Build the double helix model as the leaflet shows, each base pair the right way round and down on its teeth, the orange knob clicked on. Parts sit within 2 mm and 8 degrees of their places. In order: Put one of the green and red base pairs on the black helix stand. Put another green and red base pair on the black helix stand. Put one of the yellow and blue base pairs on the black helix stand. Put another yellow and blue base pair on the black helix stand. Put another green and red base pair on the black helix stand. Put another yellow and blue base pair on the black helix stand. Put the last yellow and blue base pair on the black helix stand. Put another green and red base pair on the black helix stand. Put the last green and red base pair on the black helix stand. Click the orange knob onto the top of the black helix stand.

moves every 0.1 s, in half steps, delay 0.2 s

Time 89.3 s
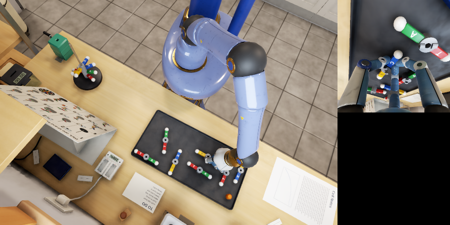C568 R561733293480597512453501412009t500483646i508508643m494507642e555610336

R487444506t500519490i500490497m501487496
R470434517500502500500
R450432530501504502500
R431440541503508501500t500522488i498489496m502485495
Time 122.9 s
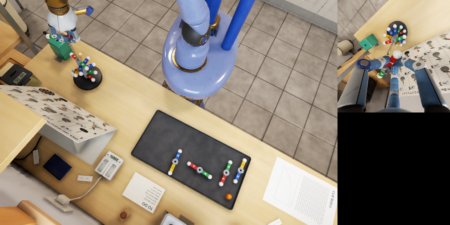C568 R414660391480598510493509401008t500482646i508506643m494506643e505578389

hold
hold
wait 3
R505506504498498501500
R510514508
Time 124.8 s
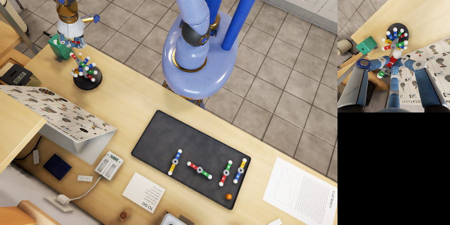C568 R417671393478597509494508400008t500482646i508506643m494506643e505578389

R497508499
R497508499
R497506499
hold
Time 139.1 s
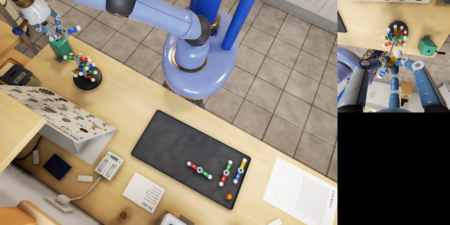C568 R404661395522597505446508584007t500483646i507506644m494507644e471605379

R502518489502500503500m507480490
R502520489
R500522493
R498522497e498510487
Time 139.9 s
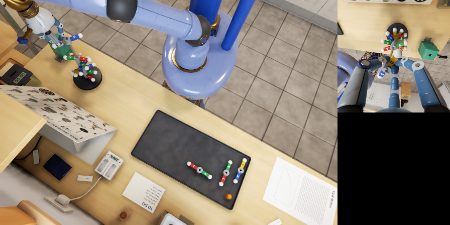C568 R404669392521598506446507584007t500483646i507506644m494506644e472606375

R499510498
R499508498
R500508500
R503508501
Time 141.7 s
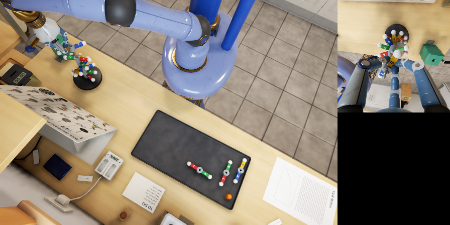C568 R404682392521598506446507584007t500483646i506507643m495507644e470610372

R500530500
R500520500
R500512500i485486487
R500506500
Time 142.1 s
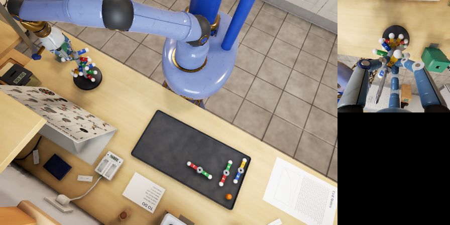C568 R404691392521598506446507584007t500483646i506507643m495507644e469612371

R499504503t500517492i488489491m513489490
R497502502t500506497i496496497m505496497
Rt500499500i500501500m499500500
R496500501t500499500i501501500m499501500
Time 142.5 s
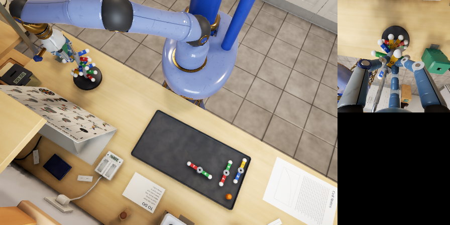C568 R404692393521598505446507584008t500483647i506507644m495507644e469612371

Rt500499500i501501500m499501500
Rt500499500i502500500m499501500
Rt500495499i507503500m494503500
Rt500494499i512504501m490504501
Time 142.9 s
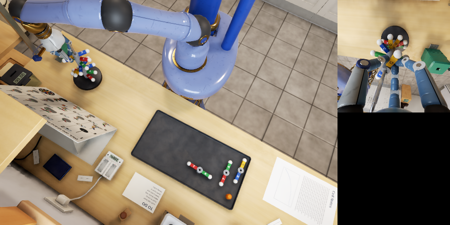C568 R403692393521598506446507584013t500480647i508509644m493508644e469613372

Rt500496500i511503502m489503502
Rt500500501
Rt500502500m495501501
Ri501500501
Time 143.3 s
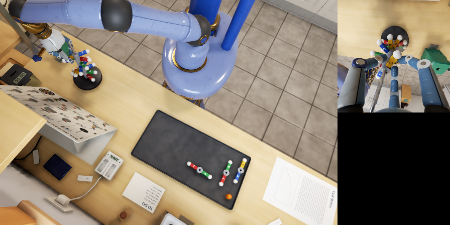C568 R403692393521598506446507584029t500474646i518512645m483511646e469613372

R500494500i501500501
R498488501
R497482499
R496476498
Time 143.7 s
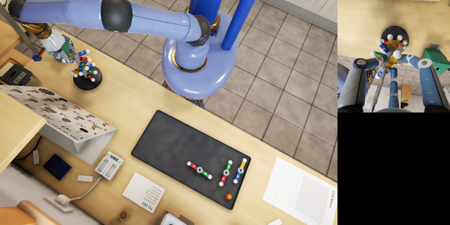C568 R403691393521598506446507584032t500476646i521512647m480512646e469612372

R493462493
R489452483
R488456463
R487466444
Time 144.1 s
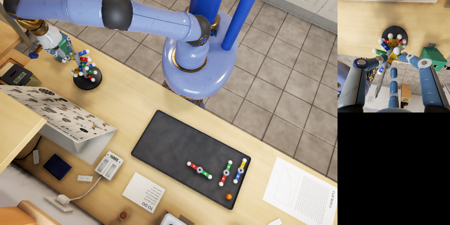C568 R402685392521598506446506584032t500476646i521512647m479512646e469611373

R497478437
R513488439500498500500
R538496441500496500500
R562500445500496500500
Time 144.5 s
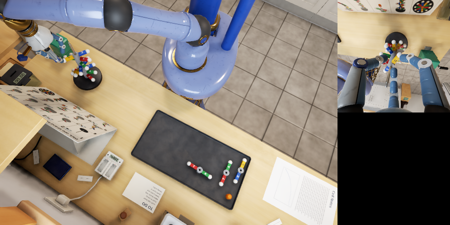C568 R400678380521598506446506584032t500476646i521512647m479512646e470612370

R580506450500496500500e574454452
R589512453500494500500
R594518453502492499500
R592518451502492499500
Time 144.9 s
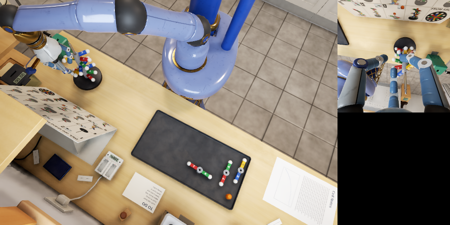C568 R414679369520598506443506582032t500476646i521512647m479512646e485602360

R594518450502494499500
R596518449502494499500
R597520448502492499500
R597522448502492499500
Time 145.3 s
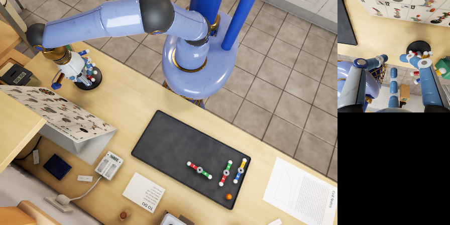C568 R434683358519598508439505579032t500476646i521512647m479512646e502594356

R597524448501492497500
R597524451501492497500
R594522450502492499500e561486498
R594520450502494499500e558490498
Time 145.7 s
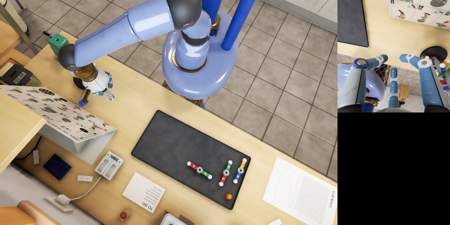C568 R455688347519598510434505575032t500476646i521512647m479512646e516588356

R593522449502494499500e552492499
R593522449500492500500e549494501
R595522447499492498500e548496500
R593520449501494497500
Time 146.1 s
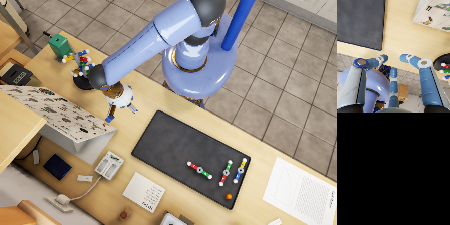C568 R475693336518598513431503572032t500476646i521512647m479512646e528586356

R593520449502494499500
R596520449500492500500
R597518451500492500500
R594518450500494500500
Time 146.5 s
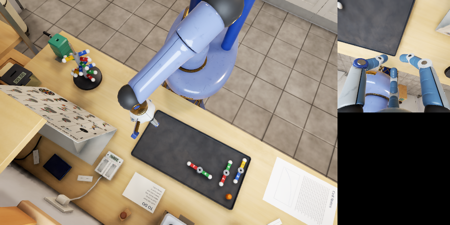C568 R495698325517597514427503568032t500476646i521512647m479512646e538587355

R594520450499494498500
R597520451501492497500
R595520452502492499500
R594522453500494500500
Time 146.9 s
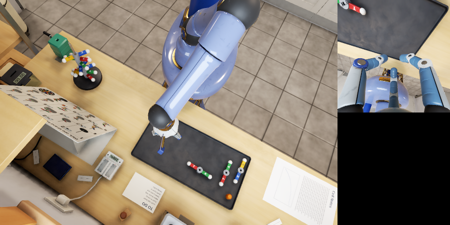C568 R516702314516597516423503564032t500476646i521512647m479512646e547589353

R591520452499494498500
R592518451499492498500
R595520452500492500500e548532483
R596522454500494500500e548536483
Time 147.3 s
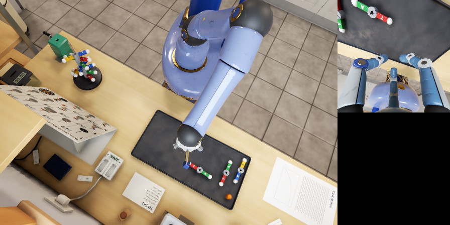C568 R536706304515597518420502560032t500476646i521512647m479512646e556595349

R595522452499494498500e543540481
R594524450499494498500
R596524449499494498500
R596524449499494498500
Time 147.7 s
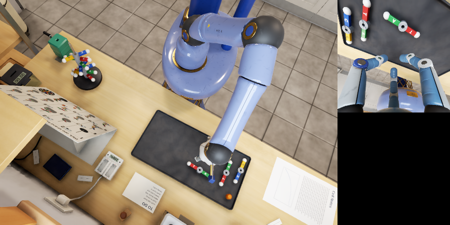C568 R556711294514597519417501555032t500476646i521512647m479512646e566604345

R590524451
R580526455498498501500
R567530463497498499500
R552534473
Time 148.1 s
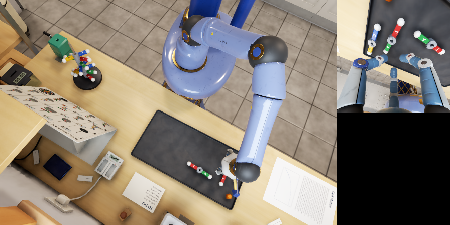C568 R576716283513597520415501552032t500476646i521512647m479512646e573615340

R528532484499500498500
R510526493
R501514497
hold
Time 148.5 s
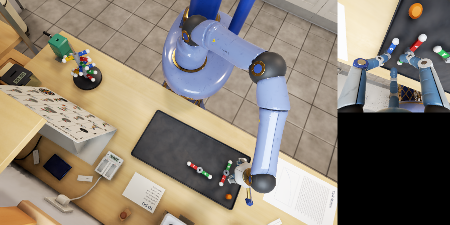C568 R586723278513597520414501551032t500476646i521512647m479512646e575623337

hold
hold
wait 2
R501508497t500499500i501501500m499500500
R504516495
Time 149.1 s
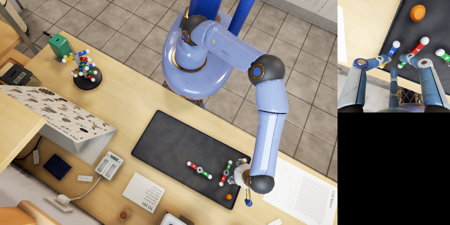C568 R586724278513597520414501552032t500476646i521512647m479512646e575623337

R504526495
R501530497
R500526500
R498518501
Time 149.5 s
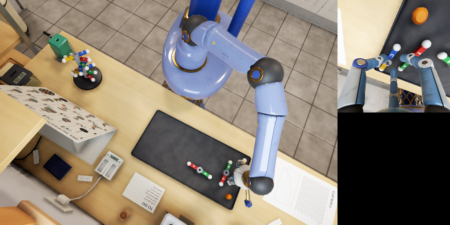C568 R586729277513597520414501552034t500475646i522513647m479512646e575627335

R493508504
R488502508
R493500507
R498502501
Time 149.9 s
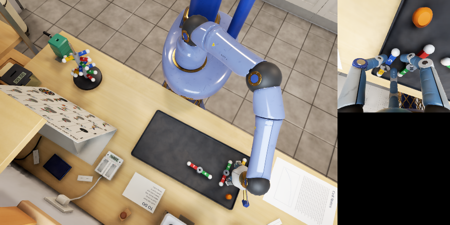C568 R585732278513597520414501552034t500475646i522513647m479512646e575628335

R502504499
R502504499t500502500i497498500m502499500
R502504499t500504500i496497500m504498500
Rt500504500i496497500
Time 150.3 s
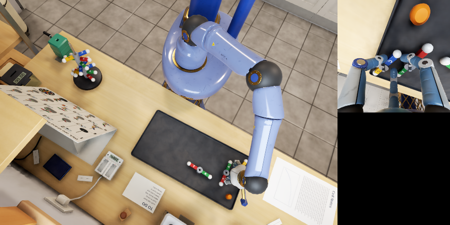C568 R585733278513597520414501552034t500475646i522513647m479512646e575628335

R500502500t500504500i496498500m504498500
Rt500506497i491495495m508495496
Rt500513493i482489489m517490490
Rt500518490i477486484m522487485
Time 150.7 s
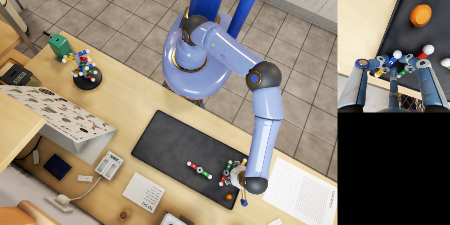C568 R585733278513597520414501552024t500480646i517510647m483510646e575628334

Rt500512494i491492494m510493494
Ri497493498m502494498
Ri498493498m500493499
hold
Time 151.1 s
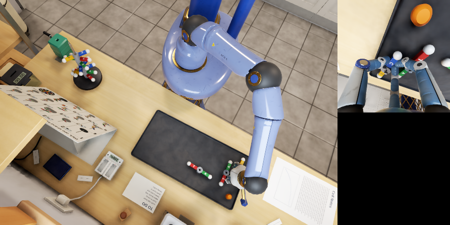C568 R585733278513597520414501552009t500482645i507507641m494507641e575628334

hold
R500490500i498491497m501492497
R498476501
R497458502m500491497
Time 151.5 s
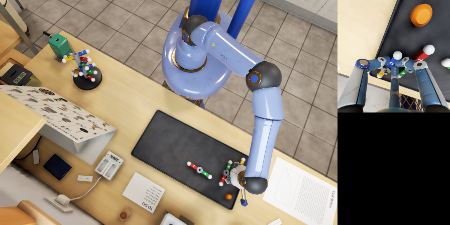C568 R585733278513597520414501552009t500482645i507507642m493507642e575628334

R491446508
R475438516
R455436527t500513493i499491497m499491498e490440528
R434444538t500516492i497489496m501489497e485436532
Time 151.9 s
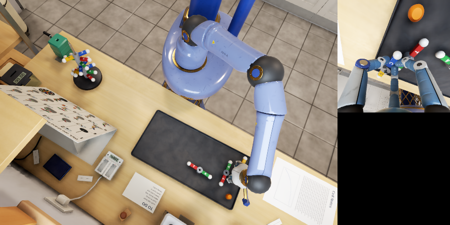C568 R584724279513597519414502552009t500482645i507507642m493507642e574620338

R420456550500498500500t500518490i495488494m504488495
R412464555t500520488i493487492m506487493
R409466558i493487493
R408468556501496502500t500520489i494487493m505486493
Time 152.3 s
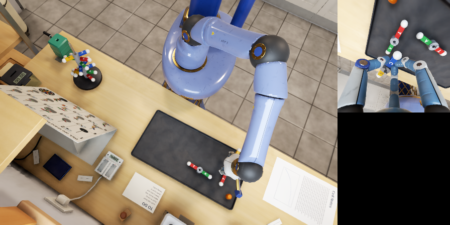C568 R569713288514597519414503551009t500482645i507506642m493506642e569605345

R408470556t500518490
R409468555502496499500
R409468555i495487494m504486494
R412468555501498502500t500520489
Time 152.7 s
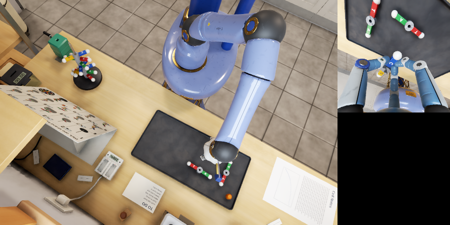C568 R550706300514597518413503550008t500482644i507506641m493506642e559594351

R413468557501496502500
R412468555
R411470554500496500500t500519489i496487494m503486494
R410472556e465478527
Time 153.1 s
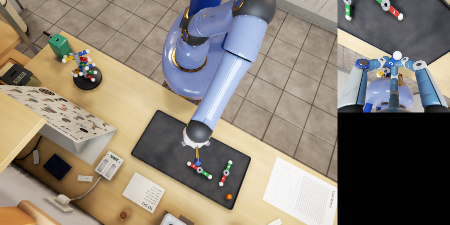C568 R532699312514597518412504548008t500482644i507506642m493506642e550586359

R410474559i497487495m502485495
R409474558503496501500
R406474557
R406472554500496500500t500520489i498487495m501485495
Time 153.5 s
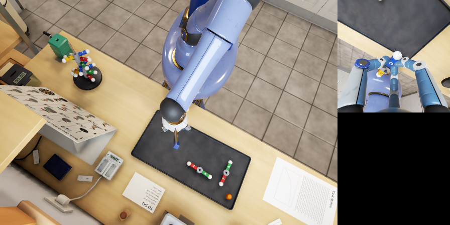C568 R513693324514597517412505546008t500481644i507506642m493506642e542581365

R408472553
R410470552
R411468551501498502500i499486496m501486495
R412468555500496500500
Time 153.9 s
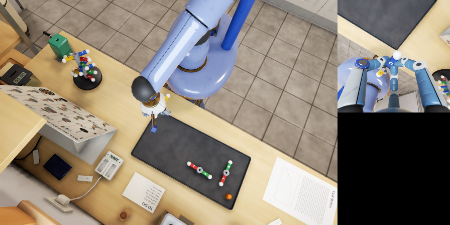C568 R494688336515597517411506544008t500481644i507506642m493505642e534579369

R413470557
R412470555500498500500
R411472554501496502500
R410472556
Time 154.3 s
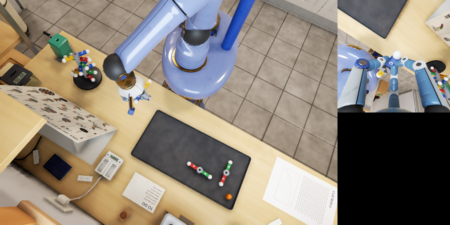C568 R475681348515597517410507543008t500481645i507505642m493505642e527578371

R412474555500498500500
R412472555500496500500
R413472557
R415472556500498500500t500519490i500488497m499488497
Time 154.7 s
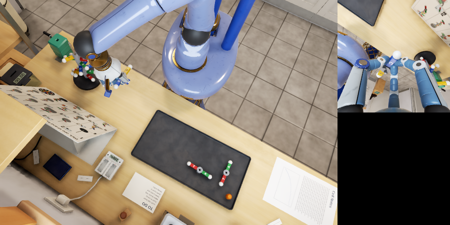C568 R456675360515597517409507541008t500481645i507505642m493505642e518581369

R415472556500498500500t500521488i498487495m501486495e442526485
R414470554500496500500
R414470554i498486495
R412470555i499486495m500486495
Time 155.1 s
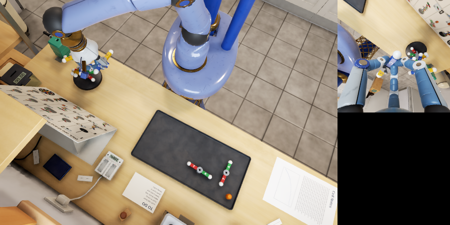C568 R438669372516597517408508539009t500481644i507506642m493505642e505586366

R412472555500498500500
R414476552
R421480547499498503500
R436486537
